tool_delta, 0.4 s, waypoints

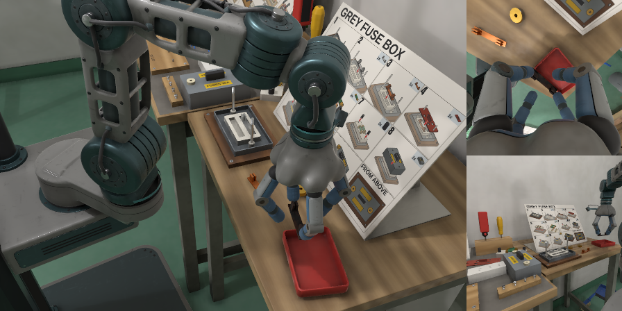R 108 536 479, 0 100 1, 14 1 -99, 60, tips 0 -40 157, 33 0 156, 0 40 157, -34 0 156. Base. Camera 633, 0 65 76, 100 0 0

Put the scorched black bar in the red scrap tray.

R506533532499500502486t500503499i500500500m500495498r500500500 B500500500
